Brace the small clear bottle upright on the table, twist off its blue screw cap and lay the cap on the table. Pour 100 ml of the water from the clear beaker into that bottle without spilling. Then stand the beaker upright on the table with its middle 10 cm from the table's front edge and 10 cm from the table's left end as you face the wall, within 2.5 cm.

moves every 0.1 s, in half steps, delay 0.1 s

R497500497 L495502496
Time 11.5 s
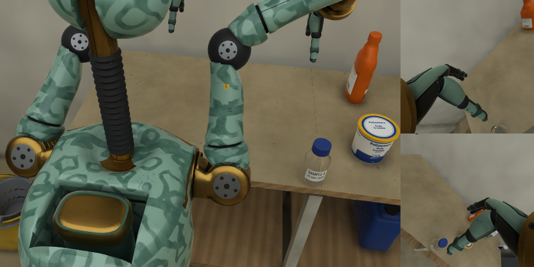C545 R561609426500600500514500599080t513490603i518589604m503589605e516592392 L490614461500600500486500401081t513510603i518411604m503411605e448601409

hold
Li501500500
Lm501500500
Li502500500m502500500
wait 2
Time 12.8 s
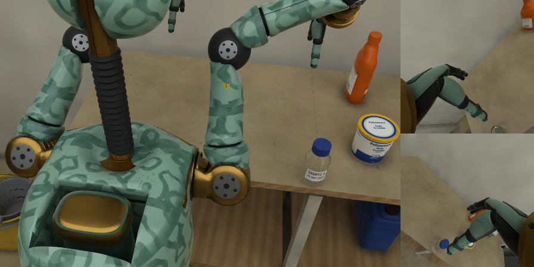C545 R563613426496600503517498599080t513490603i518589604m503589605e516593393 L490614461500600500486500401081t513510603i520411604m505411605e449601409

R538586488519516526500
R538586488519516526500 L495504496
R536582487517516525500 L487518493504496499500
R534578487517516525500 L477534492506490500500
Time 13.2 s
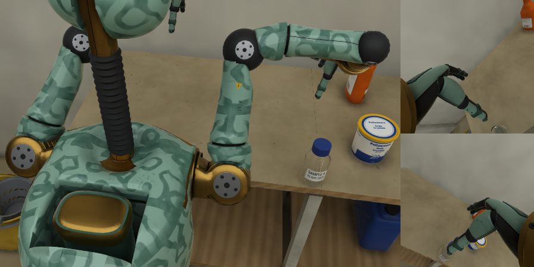C545 R572632424477595519530488595080t513490603i518589604m503589605e524594395 L490615461500600500486500401081t513510603i520411604m505411605e449601409

R530576487515516522500 L467554491509486499500
R529576489515516522500 L462570489513482500500
R531578490517516523500 L460582486513480500500
R536582487517516525500 L460588486513480500500
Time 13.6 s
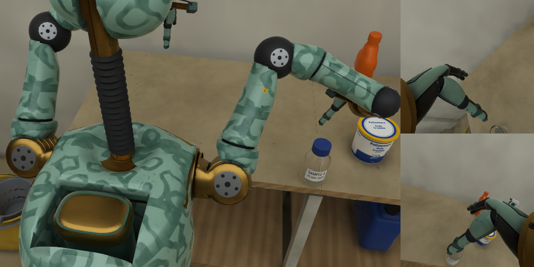C545 R579649423462586534543484589080t513490603i518589604m503589605e538598394 L484626460500600508496508400081t513510603i520411604m505411605e433596410

R541586487517516525500 L458592487513478500500
R538588488519518526500 L455590489511476500500
R536586489519518526500 L453588488506476500500
R532584488519518526500 L449588488501474498500
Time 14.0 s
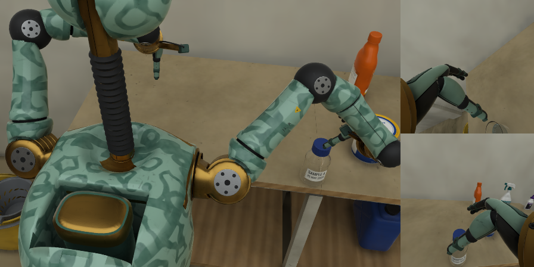C545 R588668421451571551557482580080t513490603i518589604m503589605e556609389 L476645459498598518513518402081t513510603i520411604m505411605e427594409

R527580488517518525500 L447586488495474496500
R523574489517518525500 L445584489491474497500
R515566486517520525500 L445582489489474496500
R510558484517522525500 L445582489485476495500
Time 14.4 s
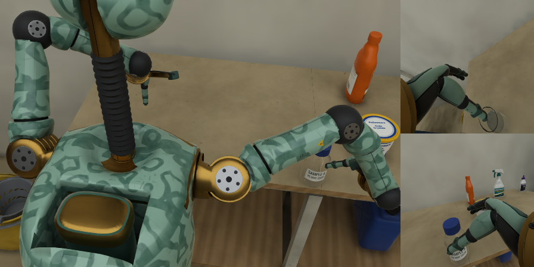C545 R594685420446552566571485569080t513490603i518589604m503589605e570626381 L465664456497599515532515406081t513510603i520411604m505411605e426597413

R505552487517520525500 L447576488484478497500
R498546487517520525500 L453566490486478497500
R495540485515520524500 L463550491489482496500
R491534488513518524500e498552415 L475534493492490497500
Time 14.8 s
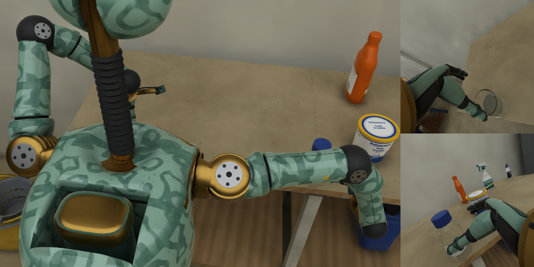C545 R596697418449531580583492556080t513490603i518589604m503589605e574640369 L454681454499600504548504412081t513510603i520411604m505411605e424603419

R495522490509514516500e491552399 L487518495496494499500
R499510491506508508500 L493506495
R498506495503504503500
hold
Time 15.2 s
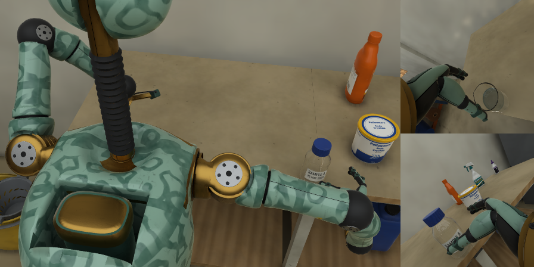C545 R596702415455518588589499546080t513490603i518589604m503589605e573650352 L451686453500600500553500415081t513510603i520411604m505411605e423605421

L497502501
R496496501500500500500
hold
hold
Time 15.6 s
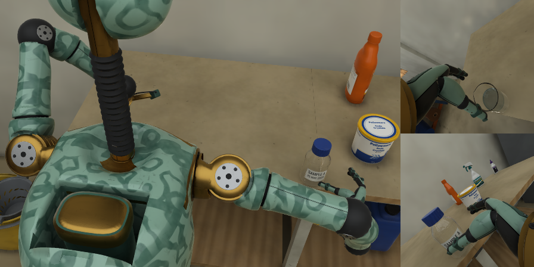C545 R596703416456518588589500545080t513490603i518589604m503589605e572652350 L451686453500600500553500415081t513510603i520411604m505411605e423605421

hold
L497498497
L495498496
hold
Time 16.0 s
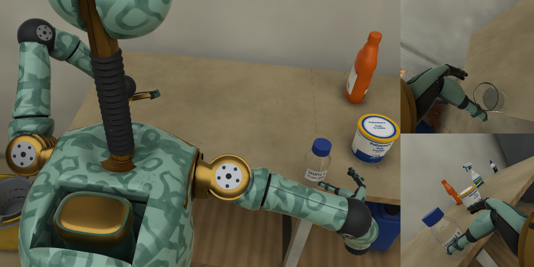C545 R596703416456517588589500545080t513490603i518589604m503589605e572652350 L451686453500600500553500415081t513510603i520411604m505411605e423605421

hold
R494498500 L499506497
R489500513 L500528500
R482502528 L499552502
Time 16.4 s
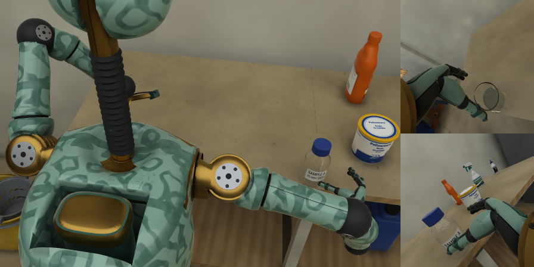C545 R596703416456517588589500545080t513490603i518589604m503589605e572652350 L451687453500600500553500415081t513510603i520411604m505411605e423605421

R472506543 L497566501
R468508555 L498564499500502500500
R470506549 L499548497
R474504538 L497530497
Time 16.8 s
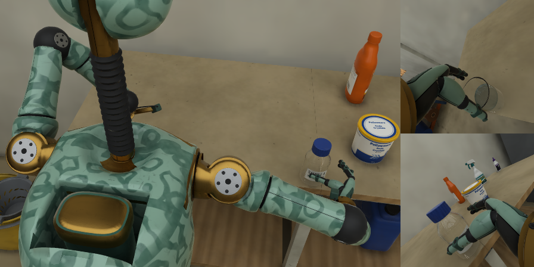C545 R591705426456517588589500545080t513490603i518589604m503589605e571657350 L451699454500600500552500415081t513510603i520411604m505411605e428613427

R481502523 L497514497
R487500512
R492498506
hold
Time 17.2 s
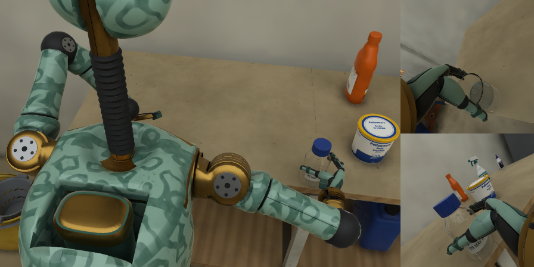C545 R587706432456517588589500545080t513490603i518589604m503589605e570661350 L451704454500600500552500415081t513510603i520411604m505411605e429616428

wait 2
L497500497
hold
R496496494
R494496494
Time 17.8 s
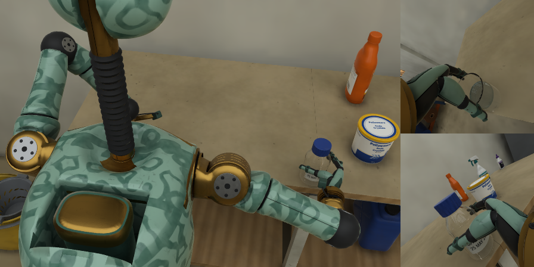C545 R587706433456517588589500545080t513490603i518589604m503589605e570661351 L451703453500600500552500415081t513510603i520411604m505411605e429616428

hold
R497496497500500500500
hold
Rt500502501i500498501m500498500 Lt500498501i500504501m500502500
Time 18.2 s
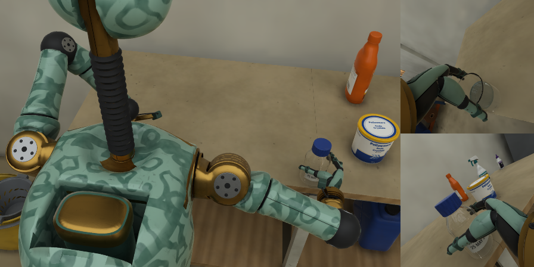C545 R587706432456517588589500545080t513490603i518589604m503589605e570661350 L451703453500600500552500415081t513510603i520411604m505411605e429616428

Rt500505501i500495501m500495500 Lt500490501i500513501m500511500
Lt500488501i500514501m500512500
Rt500507500i500495500m500495500 Lt500493501m500512500
Rt500506500i500495500m500495500 Lt500497501i500500501m500500501
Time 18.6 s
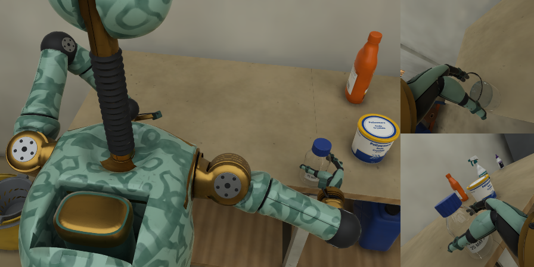C545 R587706432456517588589500545078t513494604i518584605m503586605e570661350 L451703453500600500552500415074t513506604i520420605m505419605e429616428

Rt500505500i500495500m500495500 Lt500479502i499510502m500508500
Rt500506500i500499500m500495500 Lt502458498i498520500m500517498
Rt500506500i500501500m500495500 Lt503448493i498525499m499523496
Rt500506500m500499500 Lt503452492i498526498
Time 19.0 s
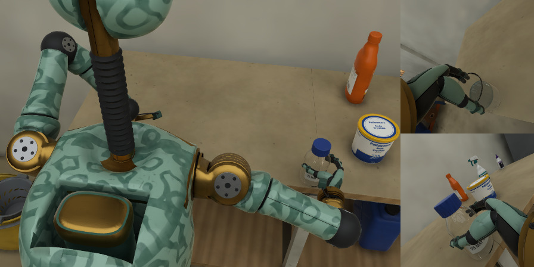C545 R587706432456517588589500545067t513500604i518580605m504581605e570661350 L451703453500600500552500415064t512499606i520422606m505422606e429616428

Rt500515500i500488501m500494500 Lt504452490i499529497m499526494
Rt502534495i499475499m500487499
Rt504550486i499463496m500479498
Rt504551485
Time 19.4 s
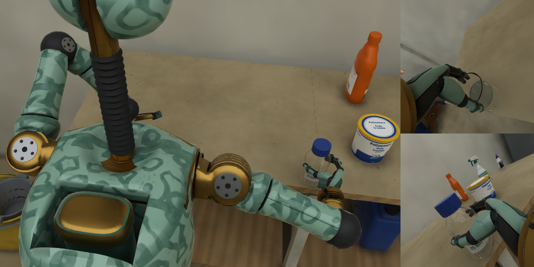C545 R587706432456517588589500545063t513503604i518579605m503580605e570661350 L451703453500600500552500415062t512497606i520423606m505423606e429616428

Rt505552482i499465494m501479497
hold
hold
hold
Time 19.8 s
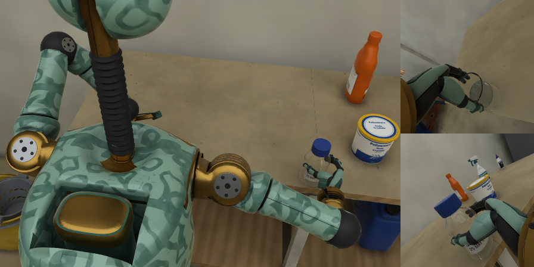C545 R587706432456517588589500545061t513504605i517577605m504578605e570661350 L451703453500600500552500415062t512497606i521423606m505423606e429616428

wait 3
L497502501
hold
hold
R496482499
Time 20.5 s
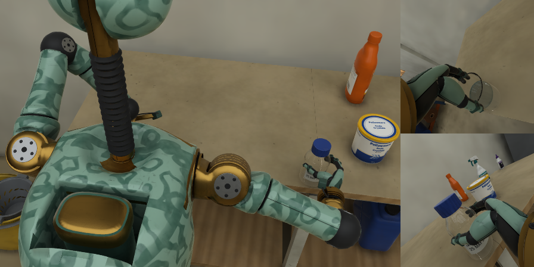C545 R587706432456517588589500545061t513504605i517577605m504578605e570661350 L451703454500600500552500415062t512497606i521423606m505423606e429616428

R494466498 L498502499500504500500
R483458500500498500500 L496502499500516500500
R470456506500494500500e511456504 L497502497501528498500
R463456508500494500500e501482485 L497502497501534498500
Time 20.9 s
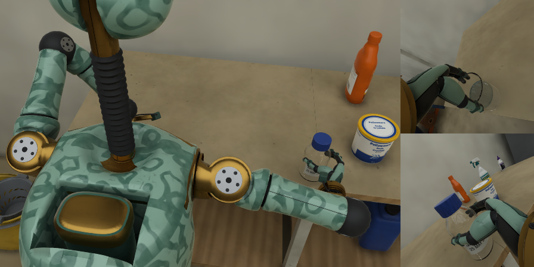C545 R585699433455518587589500546061t513504605i517577605m503578605e572653352 L451703454500600500545500411062t512497606i521423606m505423605e428616428

R447458511502492501500e494498475 L497502497500552500500
R424462518502486501500e495502483 L497502497500578500500
R407468524501482498500e500502500 L496502499500594500500
R403472528501482498500e504502514 L496502499500598500500
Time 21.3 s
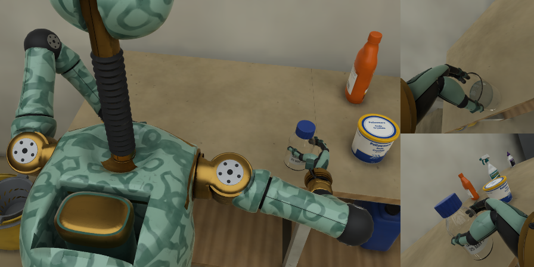C545 R572692437448518583585501553061t513504605i517577605m503578605e571651346 L451703454500600500499500400062t513497606i521423606m505423605e421614427

R403472529502482501500e509494529 L497502497500598500500
R403472528502482501500 L497502497500598500500
R405474528500482500500 L499500497501598498500
R407474529500482500500 L499500497500598500500
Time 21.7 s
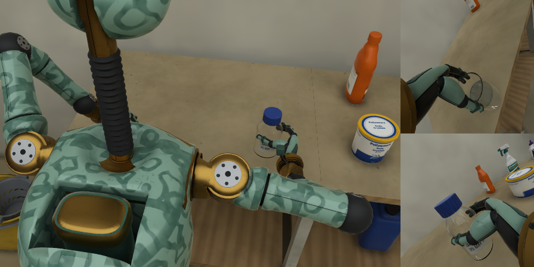C545 R550686443437517576577500564061t513504605i517577605m503578605e573650351 L451703454500600500431500427062t513497606i521423606m505423605e407615424

R407476529500482500500 L496502499500598500500
R406484526500482500500 L496502499500598500500i496528496m501524495
R403498528500480500500 L494502498500596500500
R405514530500480500500t504552482m500480497 L497502497500596500500e530546530
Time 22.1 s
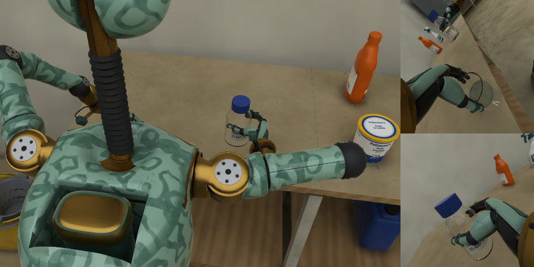C545 R530683449428518567568501573061t513504605i517577605m503578605e574640374 L451703454499600500400499494062t513497606i520423606m505423605e399623424

R407524531502478501500 L499502496500598500500
R410526532502478501500 L501502496498598499500
R410526532501478498500 L501500496498586499500
R410528532501480498500 L504500495500570500500
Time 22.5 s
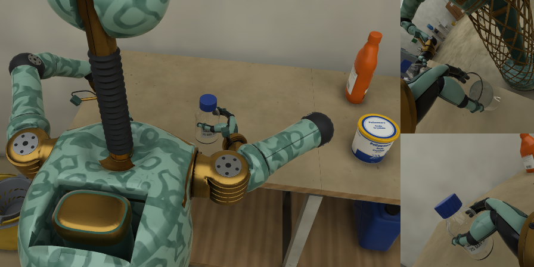C545 R509688457418517554555500583061t512504605i516577605m503578605e564642396 L450704454499600500422499563062t513497606i519423605m505423605e408631430

R415528530500480500500 L503502492500546500500
R421528525500482500500
R438534520501486498500 L501500492500504500500
R459544513501490498500 Lt502453490
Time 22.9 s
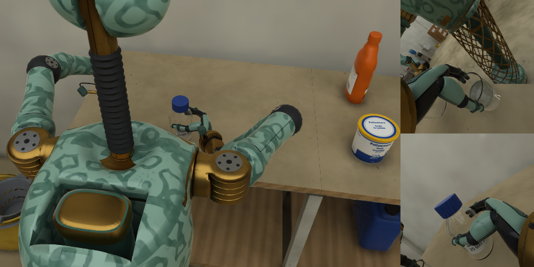C545 R490695463411516542543501590061t511504605i516577605m503578605e552648409 L450703454499600500442499582062t513497606i519423605m505423605e415635433

R480546508
R495540502499498497500
R503530499
R503520497
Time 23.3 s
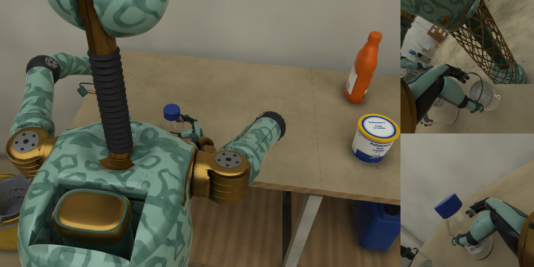C545 R485705465409517539539501592061t511504605i516577605m503578605e545656412 L450703454499600500442499582062t512497606i519423605m505423605e415634433

R501510496
R501508496
hold
hold
